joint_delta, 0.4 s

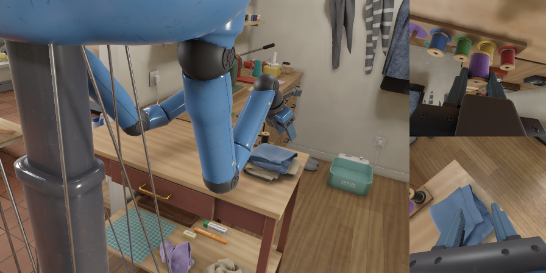R joints 5 13 124 -16 -104 -162, 552 -317 994, 50 -31 -81, -52 -85 0, 46. L joints -23 29 83 -18 -75 -154, 704 20 939, 67 4 -74, -6 100 0, 34. Torso joints 649. Base. Camera -482 -503 1419, 82 40 -42, 47 -88 7

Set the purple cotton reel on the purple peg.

R550435580500521483500 L452546423500529505494 B500500500
